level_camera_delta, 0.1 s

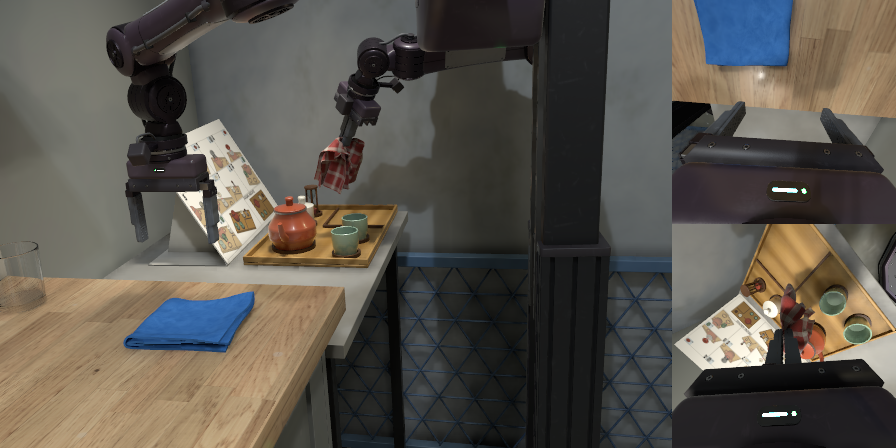R 1 275 1519, -34 87 35, 46 48 -75, 3. L -268 307 985, 0 100 0, -97 0 24, 110. Base. Camera 515, -2 30 95, 100 7 0

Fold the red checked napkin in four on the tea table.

R491500460502481498499 L500500501 B500500500
